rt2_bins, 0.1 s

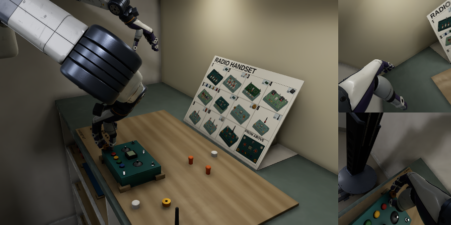R 305 -189 68, 0 0 -100, -33 95 -1, 23, tips 15 28 124, 23 65 125, 6 65 125, -10 41 66, -21 40 59. L 664 167 269, 0 0 -100, -100 1 0, 96, tips 15 12 123, 21 -106 124, 4 -106 125, -13 -106 122, -28 -104 102. Base. Camera 21 -934 509, 53 75 -39, 82 -58 0

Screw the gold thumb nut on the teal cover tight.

0 128 128 128 127 127 169 196 128 128 128 128 128 128 128 128 128 128 128 128 128 128 128 128 128 128 128 128 128 0 128 128 128 128 128 128 128 128 128 128 128 128 128 128 128 128 128 128
